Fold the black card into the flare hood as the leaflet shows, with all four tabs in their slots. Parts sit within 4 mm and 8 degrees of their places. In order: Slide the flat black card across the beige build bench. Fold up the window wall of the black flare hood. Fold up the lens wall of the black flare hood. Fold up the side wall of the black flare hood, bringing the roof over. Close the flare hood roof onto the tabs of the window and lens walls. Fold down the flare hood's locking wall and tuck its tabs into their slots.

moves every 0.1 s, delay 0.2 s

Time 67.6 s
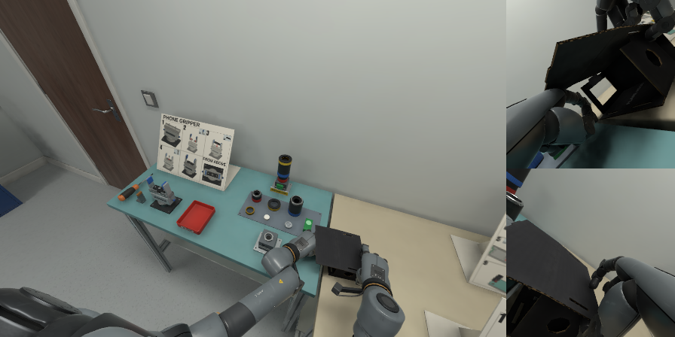C542 R584662318519592533547462579026t517518609i527576609m506544566r487542559e592611198 L558681343548581534434559453000t535423595i530390621m506460565r487463559e460624260

Rt500498500i500500499m500500502r500499502 L499500498
Ri500501500m500500503r500499503
Rt500497500m500500503r500499503 L500500499
Rt500497500i500503501m500500506r500500506
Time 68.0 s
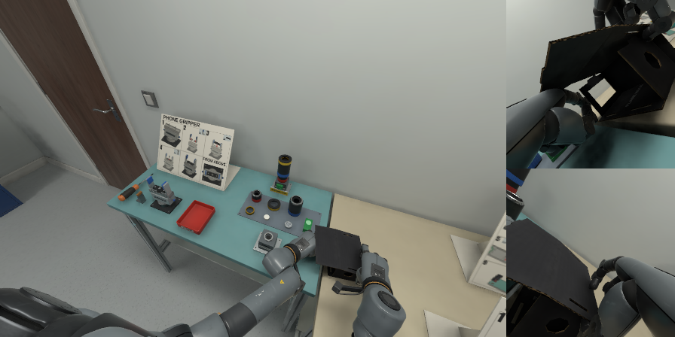C542 R584662318519593532547462580025t517518608i527575608m506544567r487542559e592611198 L558681342548581534434559453000t535423595i530390621m506460565r487463559e460624259

Ri500503501m500500506r500499505
Ri500503501m500500505r500499505
Ri500503501
R500500500i500502501r500500501
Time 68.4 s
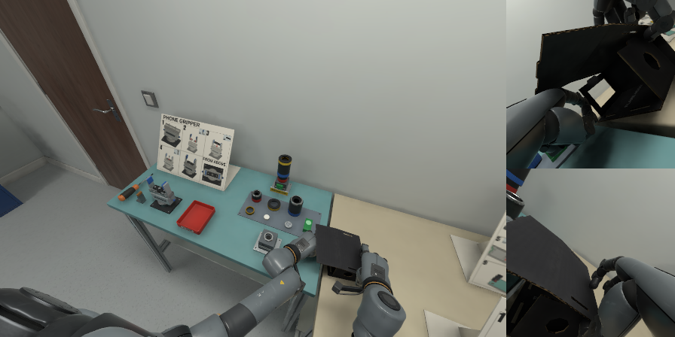C542 R584662318519593532547462580029t517515608i527578609m506544573r487541565e591611198 L558681342548581534434559453000t535423595i530390621m506460565r487463559e460624259

hold
hold
R500501501
L500500501
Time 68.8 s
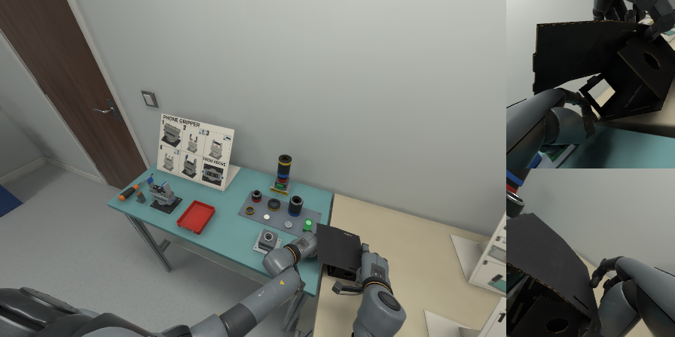C542 R584661318519593532547462580031t517515608i527580610m506544575r487540567e591611198 L558681342548581534434559453000t535423595i530390621m506460565r487463559e460624259

Ri500499500
hold
hold
R499501500499500501500 L499500499
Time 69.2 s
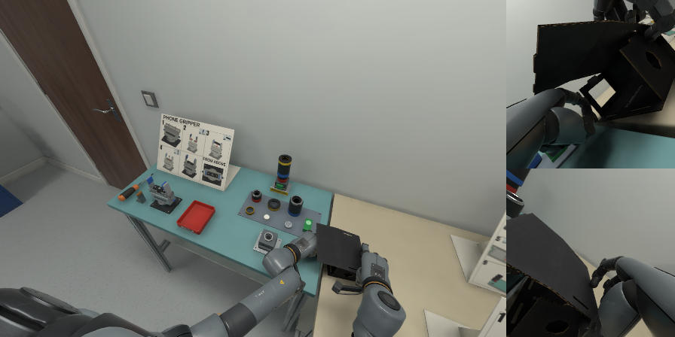C542 R584661318519593532547462580031t517515608i527580610m506544575r487540567e591611198 L558681342548581534434559453000t535423595i530390621m506460565r487463559e460624259

R499502500498500502500i500499500
R500502500498500501500i500498500
R500502500
R500503500
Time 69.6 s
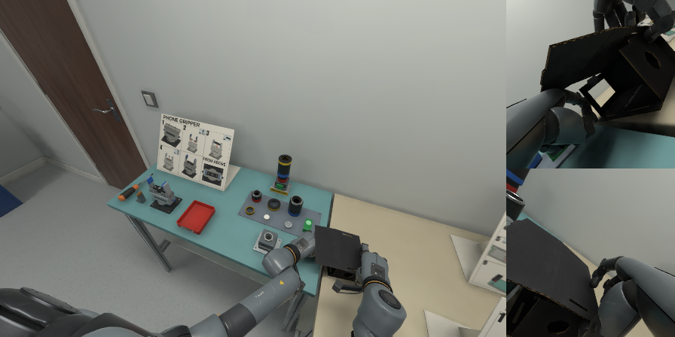C542 R584662318518594531548465580030t517515608i527579609m506544575r487540567e592611198 L558681342548581534434559453000t535423595i530390621m506460565r487463559e460624259

R500504500i500498501
hold
Ri500498501
Ri500498501
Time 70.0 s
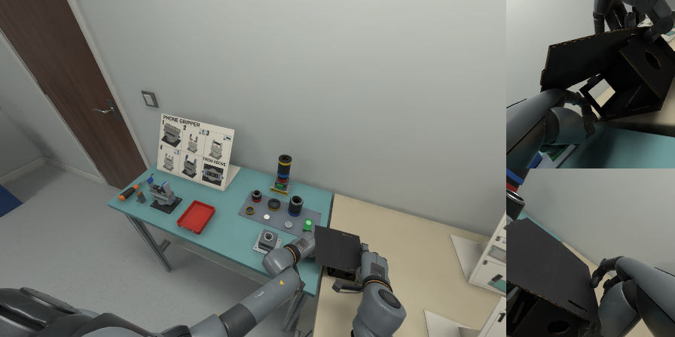C542 R584662318518593531548464580031t517514608i527579609m506544575r487540567e592611199 L558681342548581534434559453000t535423595i530390621m506460565r487463559e460624259

hold
hold
hold
hold
Ri500498500 L500500499
